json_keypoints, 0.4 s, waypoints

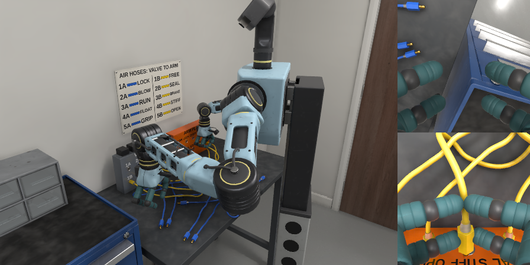R 375 -335 892, -3 1 -100, 34 94 0, 0, tips 19 -8 108, 19 8 108, -19 14 109, -19 -10 104. L 303 371 1030, 0 0 -100, 0 100 0, 34, tips 19 25 110, 19 -25 109, -19 -25 109, -19 25 110. Base. Camera -79 995 1549, 32 -87 -37, -94 -34 -2
{"right": {"points": [378.5, -336.3, 1012.0, 371.7, -344.7, 892.0, 378.5, -325.9, 892.0], "thumb": [18.6, -7.7, 107.7], "index": [18.6, 7.8, 107.7], "middle": [-18.6, 13.8, 109.0], "ring": [-18.6, -10.2, 104.2]}, "left": {"points": [303.2, 370.5, 1150.2, 303.4, 397.6, 1030.2, 303.5, 343.7, 1030.1], "thumb": [18.6, 25.1, 109.6], "index": [18.6, -25.1, 109.4], "middle": [-18.6, -25.1, 109.4], "ring": [-18.6, 25.1, 109.5]}, "base": [0.0, 0.0, 0.000]}

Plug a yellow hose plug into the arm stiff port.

{"right": {"points": [394.8, -337.9, 974.0, 389.6, -346.9, 854.0, 396.1, -327.9, 854.0], "thumb": [18.6, 2.3, 99.2], "index": [18.6, -7.5, 94.1], "middle": [-18.6, -2.3, 94.8], "ring": [-18.6, 1.5, 96.1]}, "left": {"points": [302.9, 370.3, 1150.4, 303.1, 397.6, 1030.4, 303.2, 343.1, 1030.4], "thumb": [18.6, 25.6, 109.5], "index": [18.6, -25.5, 109.5], "middle": [-18.6, -25.8, 109.8], "ring": [-18.6, 25.7, 109.8]}, "base": [0.1, -0.2, 0.000]}
